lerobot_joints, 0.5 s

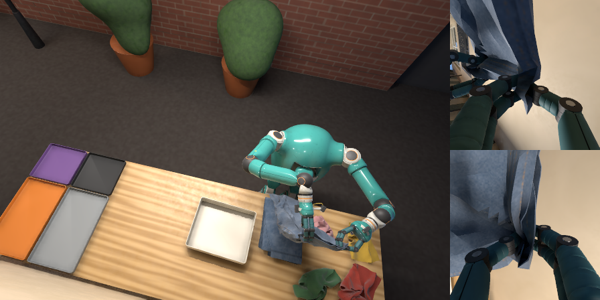R joints 116 52 -53 86 -115 77 -127, 603 -69 1416, 88 24 -41, 43 -1 90, 2, tips 0 -11 145, 12 8 148, -12 8 148. L joints 87 52 -24 90 -103 50 102, 607 75 1417, 69 -72 -6, 72 69 -5, 0, tips 0 7 144, 12 -8 146, -12 -5 146. Torso joints 483. Base. Camera 868 -424 2483, -48 -6 -87, -22 98 5
{"right_j1.pos": 115.9, "right_j2.pos": 52.1, "right_j3.pos": -52.6, "right_j4.pos": 85.7, "right_j5.pos": -115.1, "right_j6.pos": 77.2, "right_j7.pos": -126.9, "right_grip.pos": 2, "right_thumb_x.pos": 0.0, "right_thumb_y.pos": -11.0, "right_thumb_z.pos": 144.6, "right_index_x.pos": 11.5, "right_index_y.pos": 8.0, "right_index_z.pos": 147.8, "right_middle_x.pos": -11.5, "right_middle_y.pos": 8.3, "right_middle_z.pos": 147.9, "left_j1.pos": 86.8, "left_j2.pos": 52.0, "left_j3.pos": -23.6, "left_j4.pos": 90.0, "left_j5.pos": -102.6, "left_j6.pos": 50.2, "left_j7.pos": 102.4, "left_grip.pos": 0, "left_thumb_x.pos": 0.0, "left_thumb_y.pos": 7.2, "left_thumb_z.pos": 143.8, "left_index_x.pos": 11.5, "left_index_y.pos": -7.9, "left_index_z.pos": 145.9, "left_middle_x.pos": -11.5, "left_middle_y.pos": -4.5, "left_middle_z.pos": 146.0, "t1.pos": 482.6, "forward.pos": 0.0, "left.pos": 0.0, "turn_left.pos": 0.0}

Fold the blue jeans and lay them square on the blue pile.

{"right_j1.pos": 115.8, "right_j2.pos": 52.2, "right_j3.pos": -52.5, "right_j4.pos": 85.7, "right_j5.pos": -115.2, "right_j6.pos": 77.1, "right_j7.pos": -126.9, "right_grip.pos": 0, "right_thumb_x.pos": 0.0, "right_thumb_y.pos": 13.5, "right_thumb_z.pos": 131.5, "right_index_x.pos": 11.5, "right_index_y.pos": -14.6, "right_index_z.pos": 135.3, "right_middle_x.pos": -11.5, "right_middle_y.pos": -14.7, "right_middle_z.pos": 135.6, "left_j1.pos": 86.8, "left_j2.pos": 52.0, "left_j3.pos": -23.6, "left_j4.pos": 90.0, "left_j5.pos": -102.7, "left_j6.pos": 50.2, "left_j7.pos": 102.4, "left_grip.pos": 0, "left_thumb_x.pos": 0.0, "left_thumb_y.pos": -14.8, "left_thumb_z.pos": 130.8, "left_index_x.pos": 11.5, "left_index_y.pos": 10.2, "left_index_z.pos": 136.7, "left_middle_x.pos": -11.5, "left_middle_y.pos": 14.3, "left_middle_z.pos": 135.6, "t1.pos": 482.8, "forward.pos": -0.1, "left.pos": 0.0, "turn_left.pos": 0.0}
